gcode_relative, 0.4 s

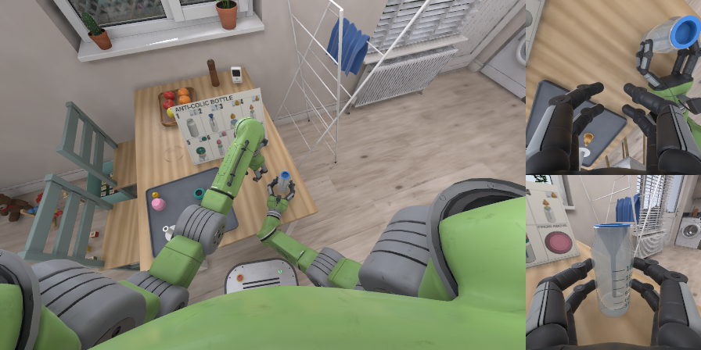R 488 -163 813, 90 -43 -6, -43 -90 0, 50, tips 18 -33 146, 18 33 146, -18 32 146, -18 -33 146. L 502 -27 919, 1 -1 -100, -73 -68 0, 28, tips 18 22 147, 18 -22 147, -18 -22 147, -18 22 147. Base. Camera 98 -10 1615, 48 -7 -87, -14 -99 0

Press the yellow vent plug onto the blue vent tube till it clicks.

T1 G91 G1 X0.0 Y0.0 Z0.0 A0.0 B0.0 C0.0 S35.2
T2 G91 G1 X6.2 Y93.4 Z-12.9 A0.1 B0.5 C-11.6 S28.0
